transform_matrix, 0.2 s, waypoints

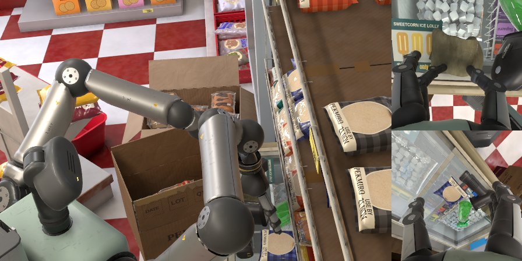R 411 -262 994, 0 0 -100, 0 100 0, 126, tips 0 -75 145, 23 74 147, 0 74 147, -23 74 147. L 570 -70 858, 24 -27 -93, -76 -65 -1, 37, tips 0 28 145, 23 -74 147, 0 -26 147, -23 -104 128. Camera -380 -1018 2109, 52 60 -61, 69 -71 -11
right matrix: -1.000 0.000 -0.002 0.411 0.000 1.000 0.003 -0.262 0.002 0.003 -1.000 0.994; gripper: 0.126; thumb: 0.000 -0.075 0.145; index: 0.023 0.074 0.147; middle: 0.000 0.074 0.147; ring: -0.023 0.074 0.147
left matrix: 0.603 -0.759 0.244 0.570 -0.710 -0.651 -0.270 -0.070 0.364 -0.010 -0.931 0.858; gripper: 0.037; thumb: 0.000 0.028 0.145; index: 0.023 -0.074 0.147; middle: 0.000 -0.026 0.147; ring: -0.023 -0.104 0.128

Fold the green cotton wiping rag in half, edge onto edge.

right matrix: -1.000 0.000 -0.001 0.411 0.000 1.000 0.000 -0.261 0.001 0.000 -1.000 0.994
left matrix: 0.580 -0.759 0.297 0.565 -0.682 -0.651 -0.333 -0.064 0.446 -0.009 -0.895 0.848; thumb: 0.000 0.027 0.145; middle: 0.000 -0.027 0.147
